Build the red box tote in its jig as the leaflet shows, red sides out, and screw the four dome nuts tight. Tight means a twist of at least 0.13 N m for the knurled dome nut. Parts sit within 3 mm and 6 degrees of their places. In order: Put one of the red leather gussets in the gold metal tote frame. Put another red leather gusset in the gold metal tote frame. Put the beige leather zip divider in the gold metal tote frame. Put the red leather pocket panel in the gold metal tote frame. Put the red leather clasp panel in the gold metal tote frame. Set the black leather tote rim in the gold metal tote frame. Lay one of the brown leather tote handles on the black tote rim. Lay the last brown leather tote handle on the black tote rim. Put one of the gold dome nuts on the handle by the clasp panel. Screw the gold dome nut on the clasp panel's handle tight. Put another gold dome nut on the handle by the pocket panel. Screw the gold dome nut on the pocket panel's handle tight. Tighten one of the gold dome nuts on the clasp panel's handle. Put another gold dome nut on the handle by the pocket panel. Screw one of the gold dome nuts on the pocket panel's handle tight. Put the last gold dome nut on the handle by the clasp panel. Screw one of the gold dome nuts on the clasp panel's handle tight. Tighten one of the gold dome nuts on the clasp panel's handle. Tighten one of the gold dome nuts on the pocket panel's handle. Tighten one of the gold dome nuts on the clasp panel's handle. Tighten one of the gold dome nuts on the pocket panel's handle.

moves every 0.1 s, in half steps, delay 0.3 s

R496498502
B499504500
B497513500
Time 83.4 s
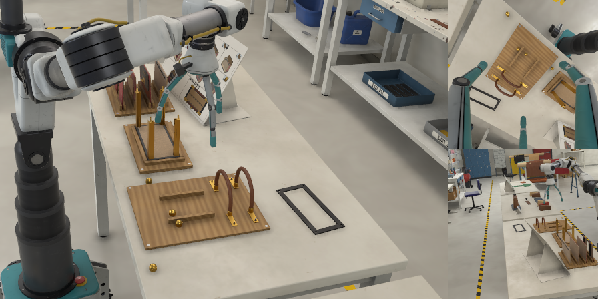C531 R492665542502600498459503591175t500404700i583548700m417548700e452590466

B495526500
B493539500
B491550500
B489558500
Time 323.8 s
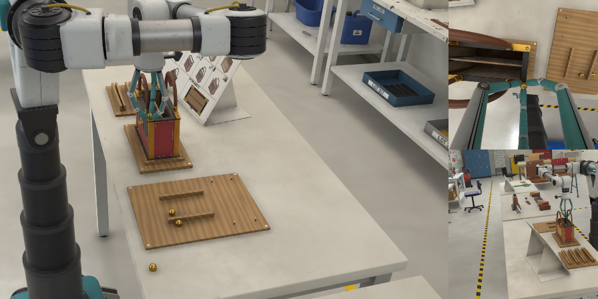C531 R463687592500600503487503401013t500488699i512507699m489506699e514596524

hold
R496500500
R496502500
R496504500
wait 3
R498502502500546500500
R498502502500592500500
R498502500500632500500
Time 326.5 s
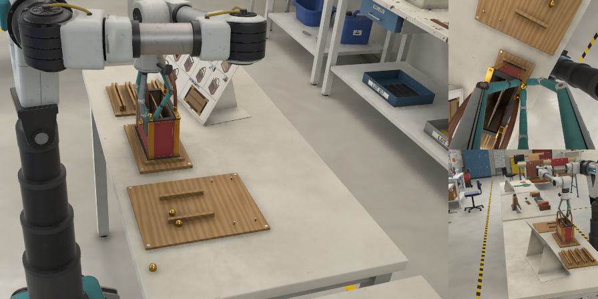C531 R461688589503600501402503481016t500486699i513507699m488507699e514598524

Rm497502500
R498498502
R498498502500492500500m499500500
R498498502500454500500m501500500
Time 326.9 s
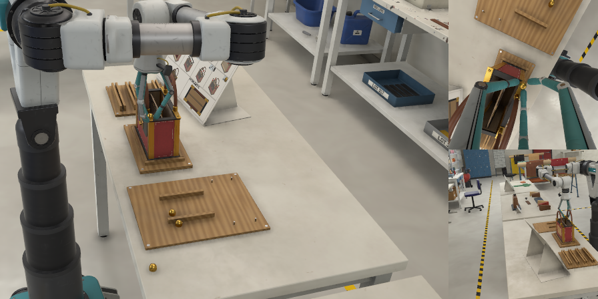C531 R461688589503600501402503481022t500483700i516509699m486509699e514599524

R498498500500410500500t500499500m501499500e502490496
R498498500500374500500m500499500
R496498500500358500500i501501500m499500501
R496500502500352500500
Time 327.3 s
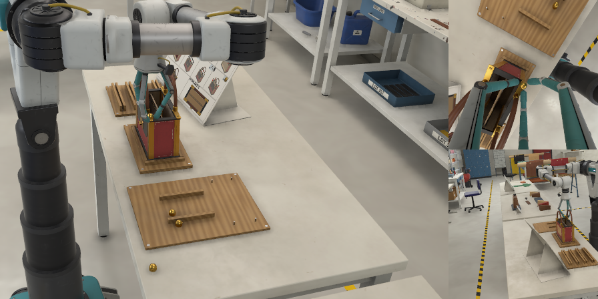C531 R461688589502600502405503470023t500482700i516509699m485510699e514599524

R496500502500358500500
R498500502500398498500e500492500
R498498500500442498500
R498498500
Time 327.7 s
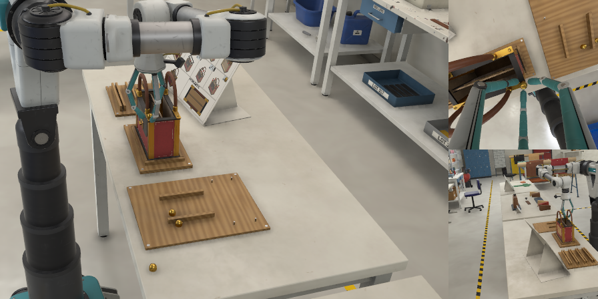C531 R462688591500600503453503412025t500481700i516509699m484510700e514597524

hold
hold
Rt500503500i498499500m503498500
Rt500505500i496498500m504497500
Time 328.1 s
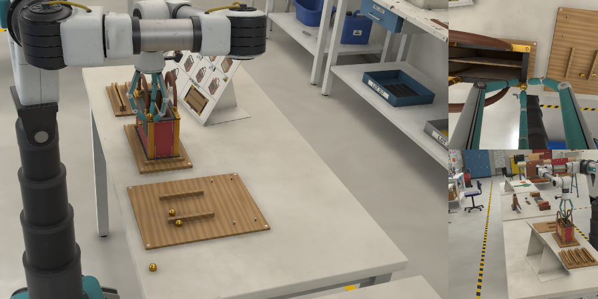C531 R463688592500600503486503401025t500481700i517510699m484510700e514596525

Rt500506500m504497500
Rt500507500i496498501m505497500
Rt500507499i496498500m501499499
Rt500508499i496497500
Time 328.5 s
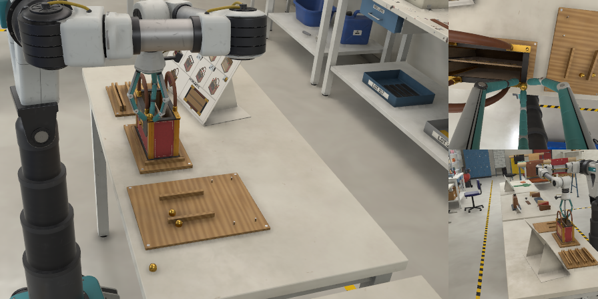C531 R463688592500600503486503401021t500482700i514508699m486508700e514596524

Rt500509499i499499500
Rt500508499
Rt500508499m501499500
Rt500509498
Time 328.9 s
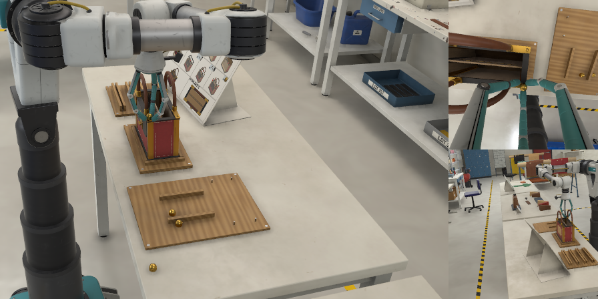C531 R463688592500600503486503401016t500486701i511506700m485509700e514596524

Rt500507497i495497498m505497498
Rt500509496i490494496m512493496
Rt500513494i485492494m517490493
Ri487493495
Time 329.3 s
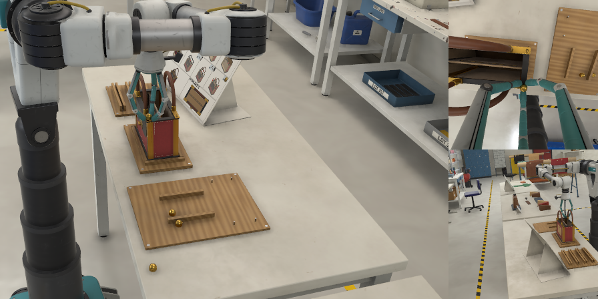C531 R463688592500600503486503401014t500490701i510506700m484509700e514596524

R496498500500508500500m518491493
R496498500500546500500i488494495m517492494
R496498500500590500500t500512496i488495495
R496498500500626500500e504506494
R496498500500642500500i486497495m515487493
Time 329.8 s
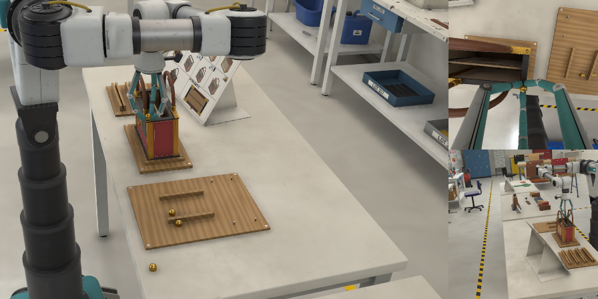C531 R463688592500600503486503401011t500491700i508504699m484509700e514596524

R496498500500648500500t500509497i486500496m511486495
R496498502500640500500t500507498i489499497m508489496
R496498502502602500500t500503499i496500499m503497499
R496498504502558500500t500499500i501501500m498501500
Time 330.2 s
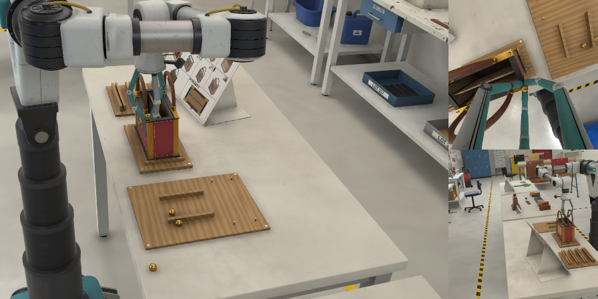C531 R463688590502600502434503425011t500492699i510502699m488512699e514597524

Rt500498500i502502500m496500501
Rt500498500i502503500m495500501
Rt500498499i501503500m496501500
Rt500494499i503506500m494502500
